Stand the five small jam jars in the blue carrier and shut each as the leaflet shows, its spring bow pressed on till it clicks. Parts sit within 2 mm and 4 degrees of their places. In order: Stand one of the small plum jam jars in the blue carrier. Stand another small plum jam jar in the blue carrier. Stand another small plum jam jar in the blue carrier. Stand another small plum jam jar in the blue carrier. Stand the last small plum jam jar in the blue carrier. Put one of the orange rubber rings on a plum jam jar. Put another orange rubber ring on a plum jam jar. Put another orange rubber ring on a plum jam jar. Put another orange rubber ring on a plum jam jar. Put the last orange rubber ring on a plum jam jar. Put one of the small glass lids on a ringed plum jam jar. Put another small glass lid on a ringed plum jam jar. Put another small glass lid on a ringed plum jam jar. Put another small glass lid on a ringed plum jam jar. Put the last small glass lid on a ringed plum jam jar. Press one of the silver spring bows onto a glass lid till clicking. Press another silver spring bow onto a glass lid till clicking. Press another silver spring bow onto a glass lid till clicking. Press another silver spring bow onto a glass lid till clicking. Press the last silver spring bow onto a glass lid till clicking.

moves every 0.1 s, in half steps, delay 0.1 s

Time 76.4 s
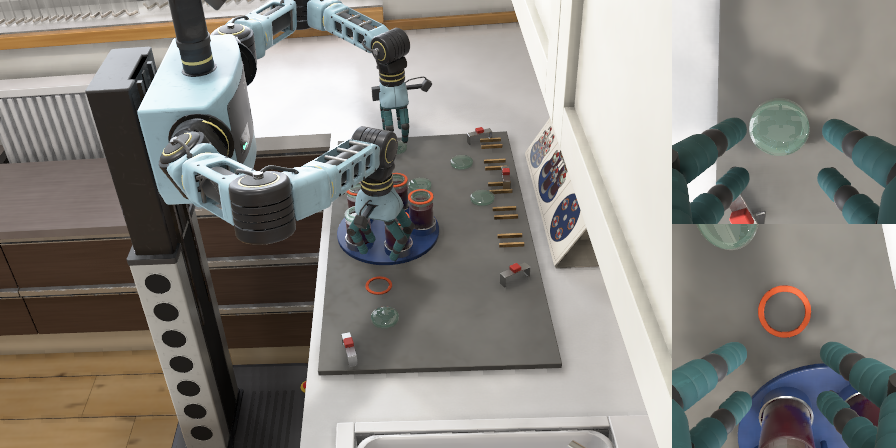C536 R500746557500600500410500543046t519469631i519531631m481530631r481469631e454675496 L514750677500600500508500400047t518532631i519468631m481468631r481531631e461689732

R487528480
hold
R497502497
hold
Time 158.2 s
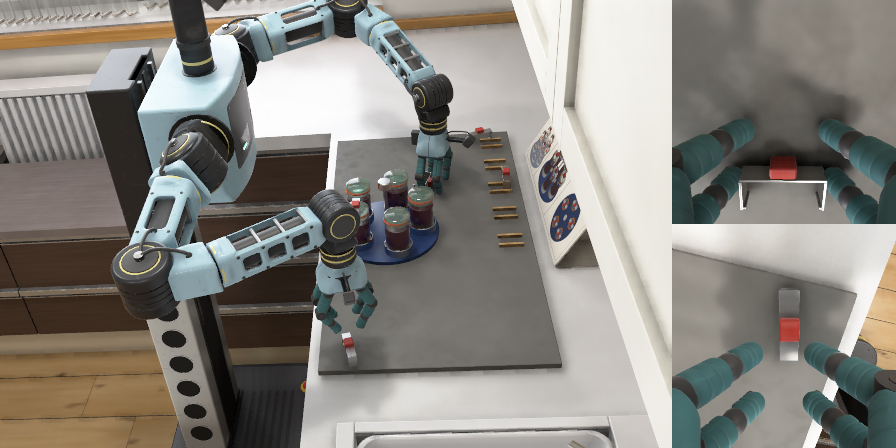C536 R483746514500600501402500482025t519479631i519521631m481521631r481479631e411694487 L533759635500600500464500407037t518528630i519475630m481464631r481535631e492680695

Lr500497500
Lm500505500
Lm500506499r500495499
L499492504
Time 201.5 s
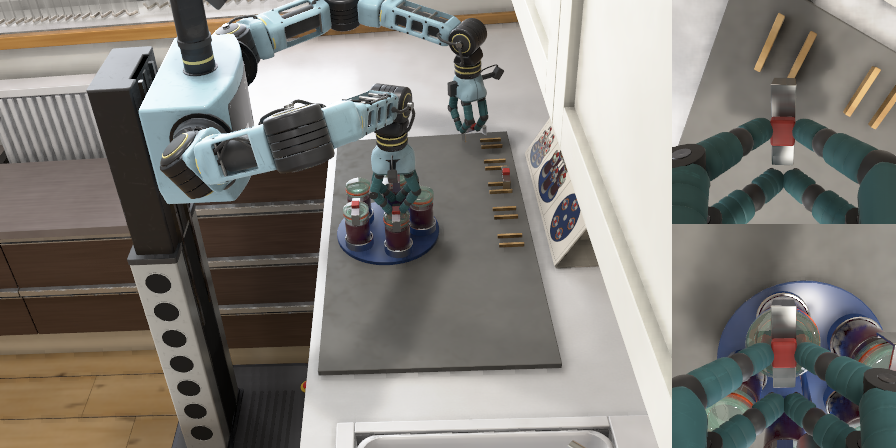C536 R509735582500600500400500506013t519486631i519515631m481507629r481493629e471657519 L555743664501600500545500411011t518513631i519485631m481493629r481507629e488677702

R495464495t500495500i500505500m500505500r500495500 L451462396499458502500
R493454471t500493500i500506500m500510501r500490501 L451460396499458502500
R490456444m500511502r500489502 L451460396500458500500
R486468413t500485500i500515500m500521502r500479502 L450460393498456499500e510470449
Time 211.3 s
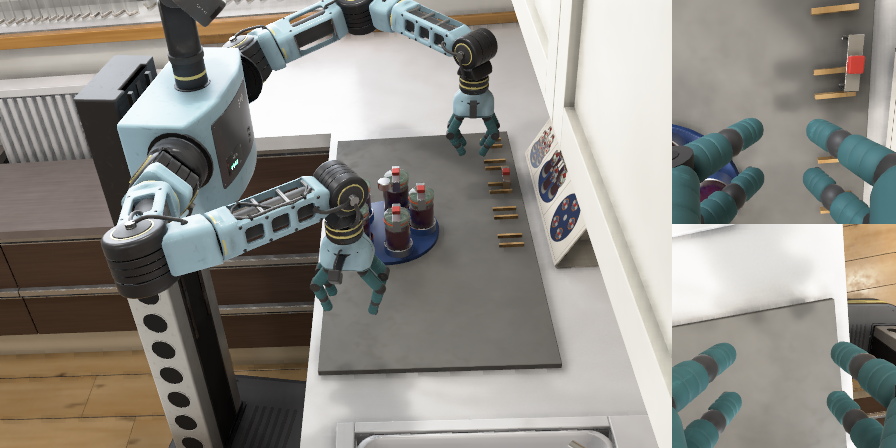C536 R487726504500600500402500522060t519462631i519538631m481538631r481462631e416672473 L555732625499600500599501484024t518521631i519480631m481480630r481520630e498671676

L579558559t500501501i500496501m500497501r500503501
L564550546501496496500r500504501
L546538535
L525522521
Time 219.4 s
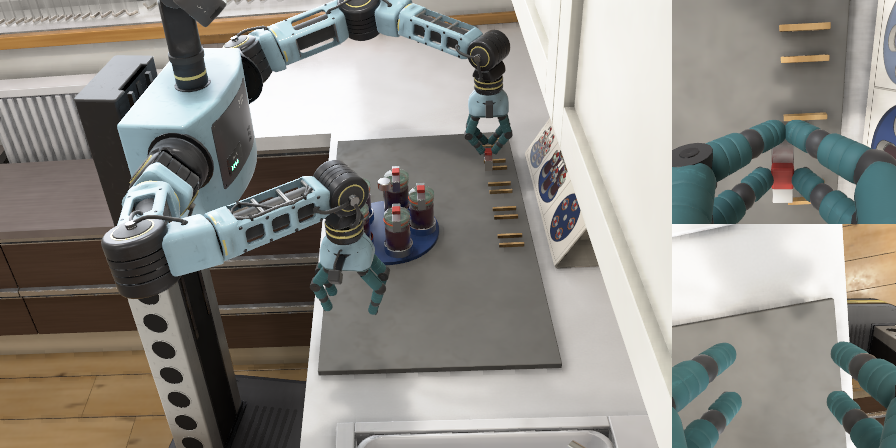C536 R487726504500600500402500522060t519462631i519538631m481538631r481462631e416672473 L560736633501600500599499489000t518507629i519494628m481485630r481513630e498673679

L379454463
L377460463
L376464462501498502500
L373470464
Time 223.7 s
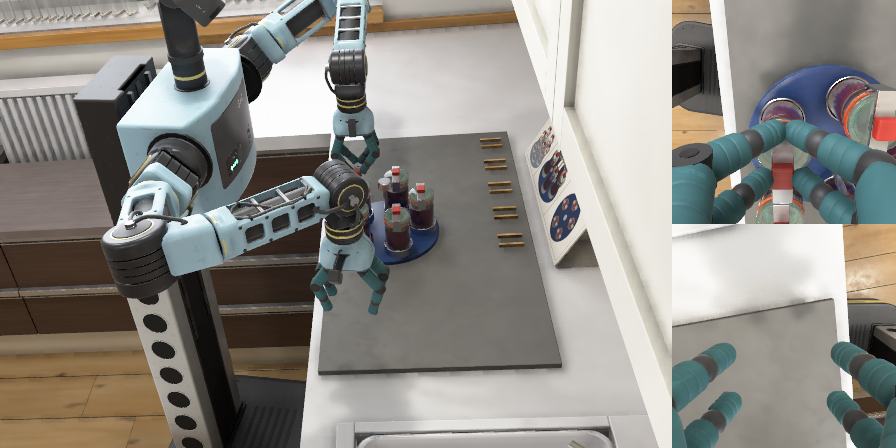C536 R487726504500600500402500522060t519462631i519538631m481538631r481462631e416672473 L491730612500600500600500494000t518507629i519494628m481485630r481513630e490661687

L498524501
L498520501
hold
hold
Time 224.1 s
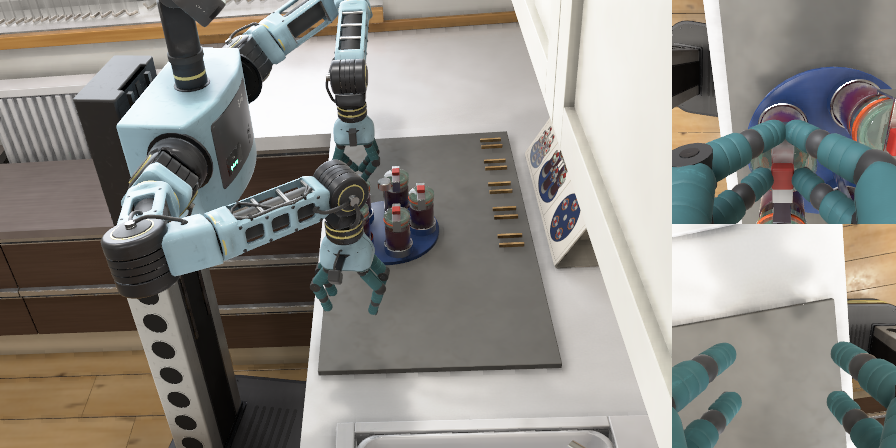C536 R487726504500600500402500522060t519462631i519538631m481538631r481462631e416672473 L491735611500600500600500494000t518507629i519494628m481485630r481513630e491662686

L499494502
L499484502
L499482502
hold
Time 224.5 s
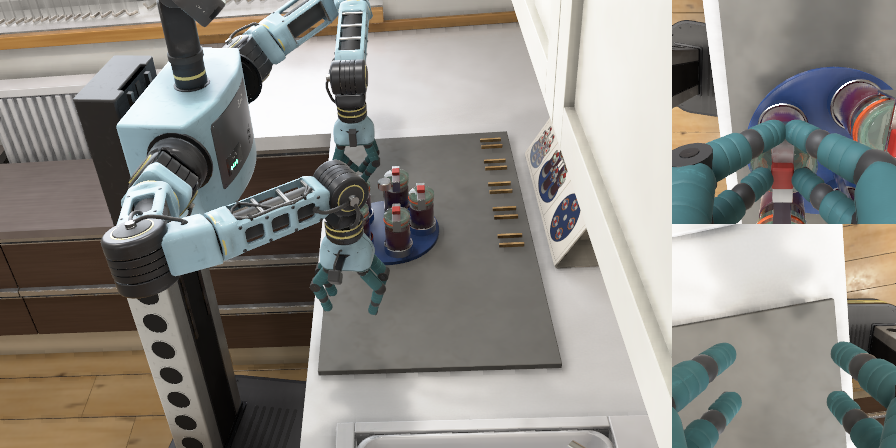C536 R487726504500600500402500522060t519462631i519538631m481538631r481462631e416672473 L491734612500600500600500494000t518507629i519494628m481485630r481513630e491662686

hold
hold
L498498501
hold
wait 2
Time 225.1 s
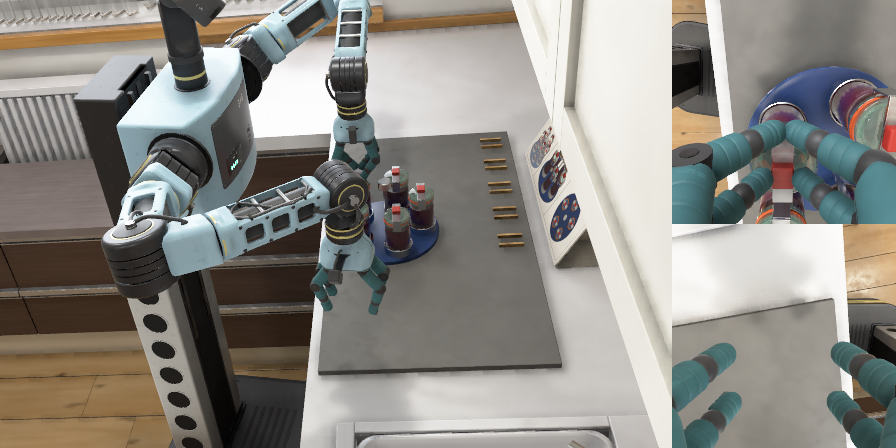C536 R487726504500600500402500522060t519462631i519538631m481538631r481462631e416672473 L491733612500600500600500494000t518507629i519494628m481485630r481513630e491662686

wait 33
L498504501
L498510501
L498510501
hold
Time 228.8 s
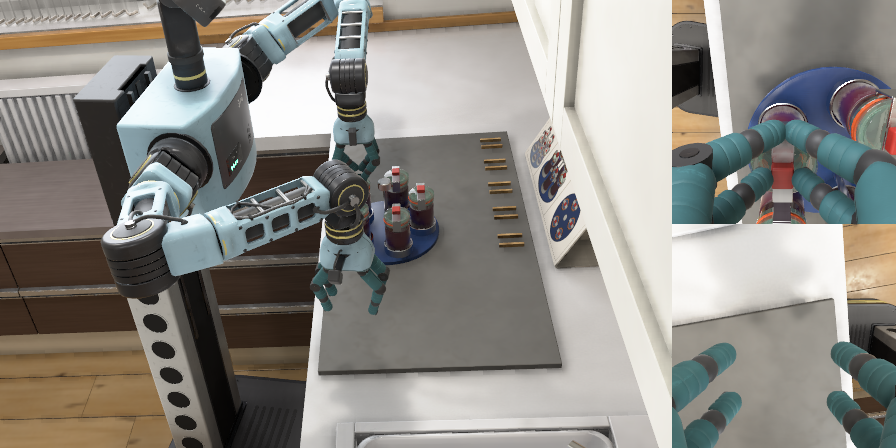C536 R487726504500600500402500522060t519462631i519538631m481538631r481462631e416672473 L491734612500600500600500494000t518507629i519494628m481485630r481513630e491662686

Lt500502500i500498500m500505498r500495498
Lt500509502i500491502m500499500r500502500
Lt500513502i500486503m500494501r500507501
Lm500494501r500508501
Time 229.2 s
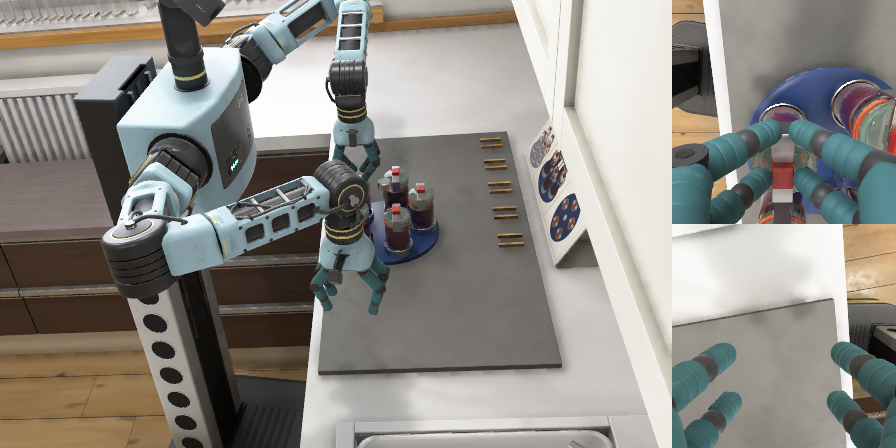C536 R487726504500600500402500522060t519462631i519538631m481538631r481462631e416672473 L491734612500600500600500494008t518513630i519489629m481484631r481515631e491662686

L499500502r500506500
Lr500503500
Lm500499500
L498496501
L498480501
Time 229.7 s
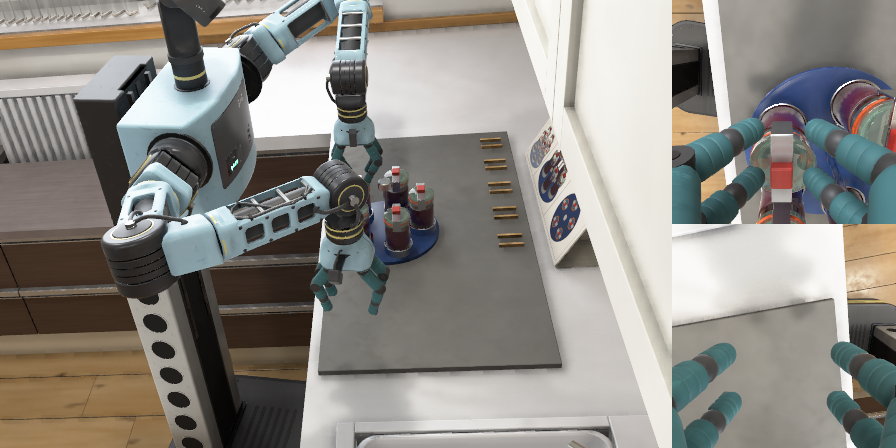C536 R487726504500600500402500522060t519462631i519538631m481538631r481462631e416672473 L491734612500600500600500494025t518521631i519480631m481479631r481521631e491662686

L498458506
L499438527
L500428554t500506500i500494500m500494500r500506500
L503430582t500517500i500482500m500483500r500517500
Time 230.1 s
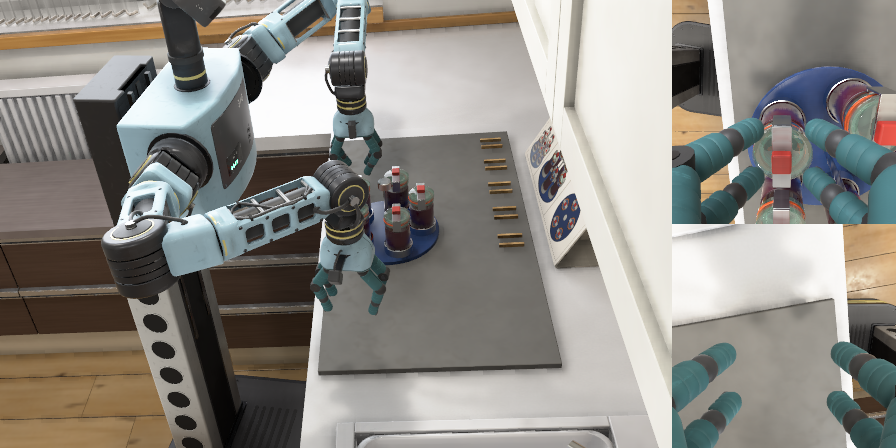C536 R487726503500600501402500522060t519462631i519538631m481538631r481462631e416672473 L491727614500600500600500494026t518521631i519479631m481479631r481521631e487661691

L503438602
L504448609e426530590
L505460605
L503472588i500498500
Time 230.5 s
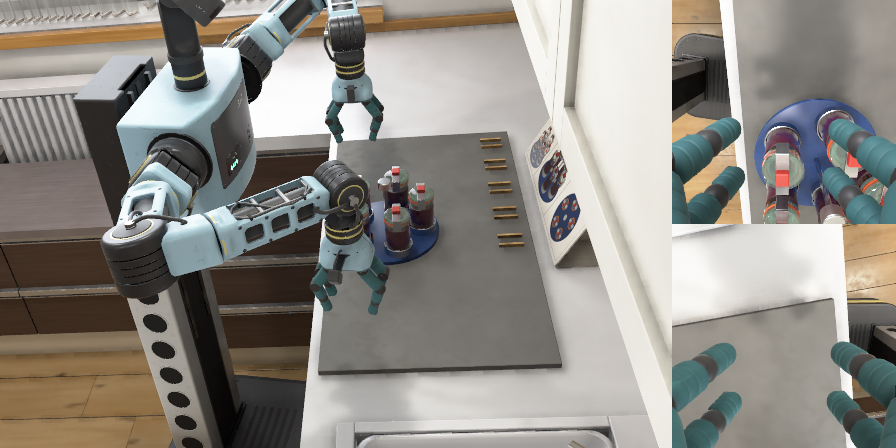C536 R487726504500600501402500522060t519462631i519538631m481538631r481462631e416672473 L492716631500600499600500494058t518537631i519463631m481463631r481537631e474666708

L501482566
L500490539
L499496518
hold
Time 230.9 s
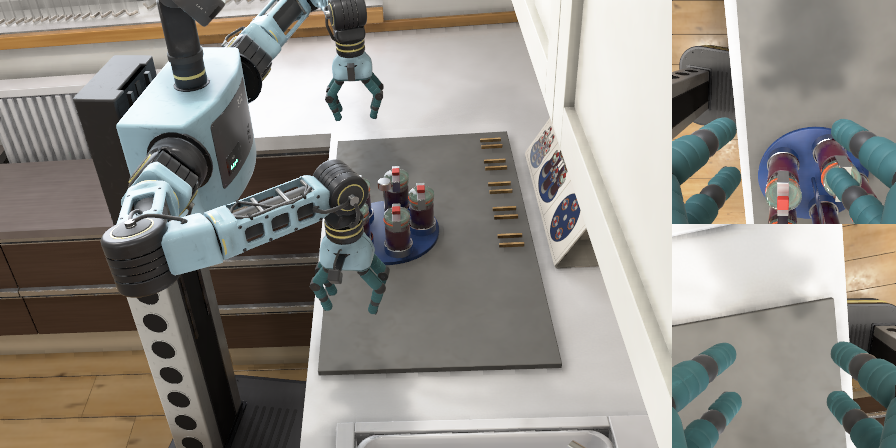C536 R487726504500600500402500522060t519462631i519538631m481538631r481462631e416672473 L493713641500600499600500494059t518538631i519462631m481462631r481538631e469671713

hold
hold
hold
hold
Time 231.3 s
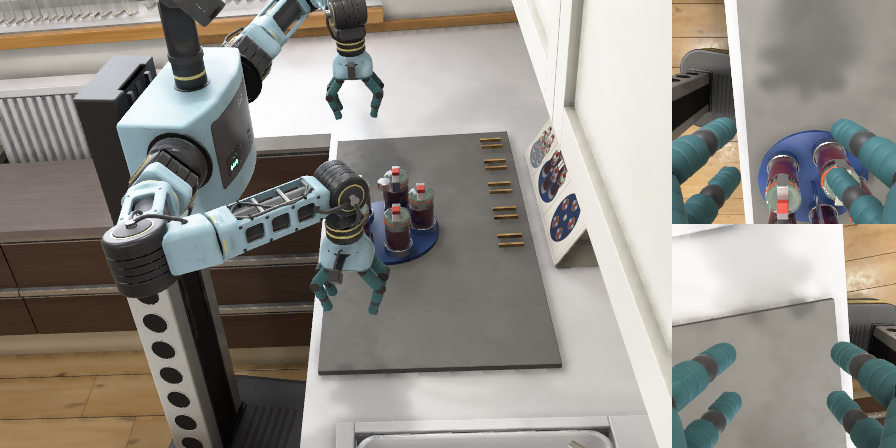C536 R487726504500600500402500522060t519462631i519538631m481538631r481462631e416672473 L493713642500600500600500494059t518538631i519462631m481462631r481538631e469671713

hold
hold
hold
hold
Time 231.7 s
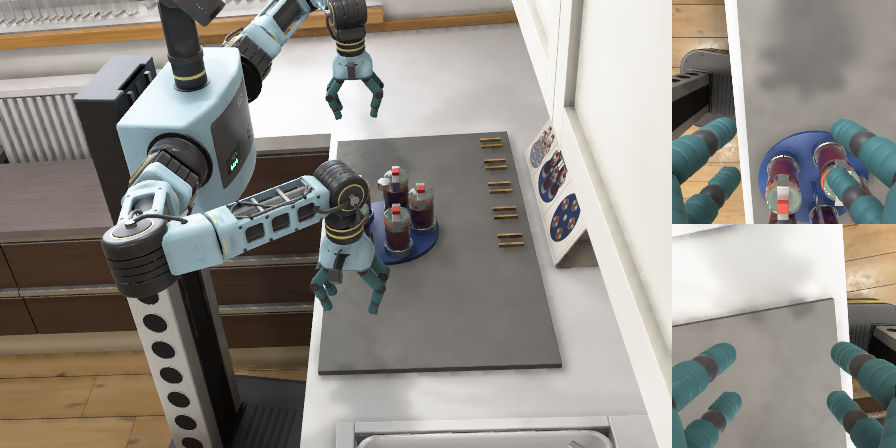C536 R487726504500600500402500522060t519462631i519538631m481538631r481462631e416672473 L493713642500600500600500494059t518538631i519462631m481462631r481538631e469671713

hold
hold
hold
hold
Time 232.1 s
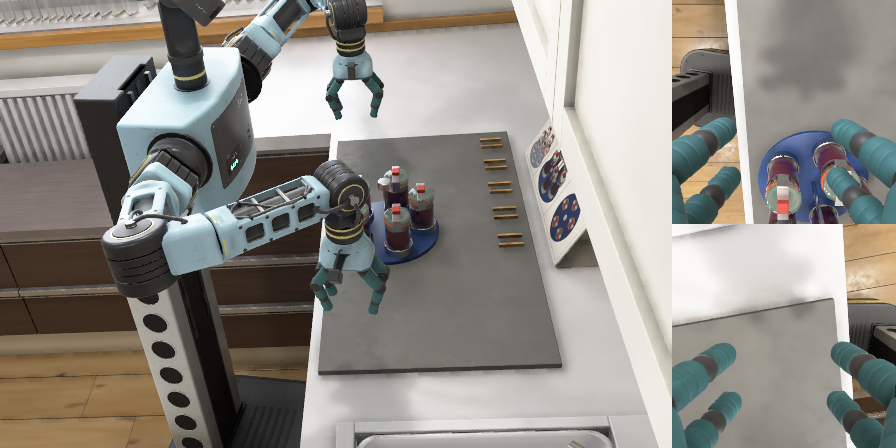C536 R487726504500600500402500522060t519462631i519538631m481538631r481462631e416672473 L493713642500600500600500494059t518538631i519462631m481462631r481538631e469671713

done
